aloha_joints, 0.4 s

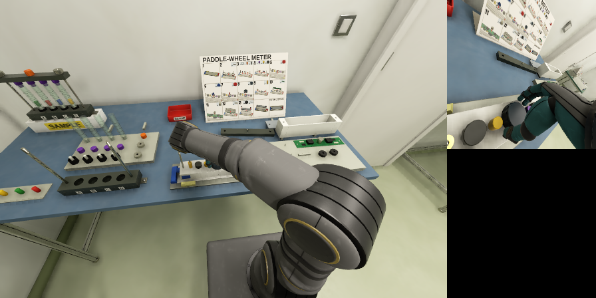R joints 8 -1 46 113 -38 74 105, 392 128 69, 0 0 -100, 59 -81 0, 54, tips 13 6 104, 20 72 105, 5 73 105. Torso joints 408. Base. Head -7 47. Camera 18 150 530, 68 -8 -73, -12 -99 0
[0.145, -0.019, 0.807, 1.966, -0.663, 1.285, 1.830, 0.67, 0.013, 0.006, 0.104, 0.020, 0.072, 0.105, 0.005, 0.073, 0.105, 0.408, 0.000, 0.000, 0.000, -0.119, 0.822]

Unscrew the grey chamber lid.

[0.144, -0.015, 0.806, 1.977, -0.668, 1.274, 1.841, 0.65, 0.013, 0.009, 0.104, 0.020, 0.070, 0.105, 0.005, 0.070, 0.105, 0.408, 0.000, 0.000, 0.000, -0.118, 0.822]
